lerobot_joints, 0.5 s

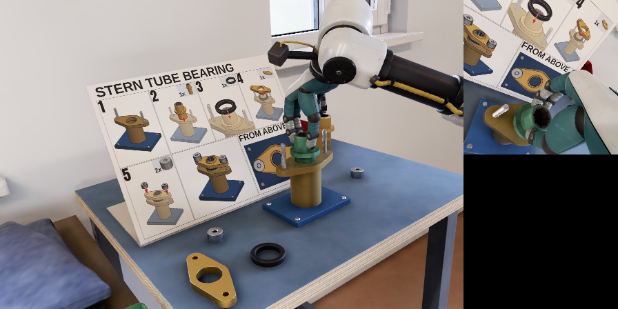R joints -2 15 117 -17 -96 56, 376 -375 140, 0 0 -100, 53 -85 0, 29, tips 15 24 124, 25 68 126, 7 69 125, -10 43 56, -22 42 51. Torso joints 457. Base. Camera 340 350 383, 22 -91 -34, -98 -20 -9
{"j1.pos": -2.0, "j2.pos": 14.8, "j3.pos": 117.0, "j4.pos": -17.4, "j5.pos": -95.6, "j6.pos": 56.2, "grip.pos": 30, "thumb_x.pos": 15.4, "thumb_y.pos": 24.1, "thumb_z.pos": 124.4, "index_x.pos": 25.1, "index_y.pos": 67.6, "index_z.pos": 125.8, "middle_x.pos": 6.9, "middle_y.pos": 69.0, "middle_z.pos": 125.3, "ring_x.pos": -9.7, "ring_y.pos": 42.5, "ring_z.pos": 56.0, "little_x.pos": -21.9, "little_y.pos": 41.5, "little_z.pos": 50.8, "t1.pos": 457.0, "forward.pos": 0.0, "left.pos": 0.0, "turn_left.pos": 0.0}

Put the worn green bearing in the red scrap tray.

{"j1.pos": -0.6, "j2.pos": 15.8, "j3.pos": 119.6, "j4.pos": -16.5, "j5.pos": -99.4, "j6.pos": 55.2, "grip.pos": 15, "thumb_x.pos": 20.4, "thumb_y.pos": 59.1, "thumb_z.pos": 110.4, "index_x.pos": 21.7, "index_y.pos": 48.2, "index_z.pos": 119.7, "middle_x.pos": 5.9, "middle_y.pos": 51.2, "middle_z.pos": 118.2, "ring_x.pos": -9.8, "ring_y.pos": 42.3, "ring_z.pos": 55.7, "little_x.pos": -21.6, "little_y.pos": 41.5, "little_z.pos": 50.7, "t1.pos": 457.0, "forward.pos": 0.0, "left.pos": 0.0, "turn_left.pos": 0.0}
